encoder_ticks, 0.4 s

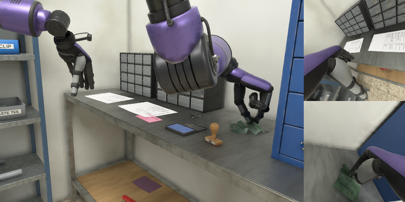R joints 12 18 12 83 -28 -86 75, 639 -824 922, 0 -13 -99, 0 -99 13, 0, tips 27 71 215, 29 95 217, 12 79 110, -18 75 98, -39 73 89. L joints 63 13 -92 87 25 -75 85, 764 -25 1008, 0 0 -100, -100 0 0, 168, tips 26 19 216, 37 -182 218, 7 -183 219, -22 -184 213, -49 -181 180. Torso joints 795. Camera -349 -502 1207, 97 11 -22, 11 -99 1
2180,2257,2183,2990,1735,1070,2899,0,27,71,215,29,95,217,12,79,110,-18,75,98,-39,73,89,2759,2201,1003,3043,2335,1198,3015,168,26,19,216,37,-182,218,7,-183,219,-22,-184,213,-49,-181,180,795

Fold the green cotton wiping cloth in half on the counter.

2191,2259,2224,2978,1809,1070,2858,0,28,85,210,31,82,212,11,79,110,-18,75,98,-38,73,89,2760,2201,1003,3043,2336,1198,3015,168,26,19,216,37,-182,218,7,-183,219,-22,-184,213,-49,-181,180,795
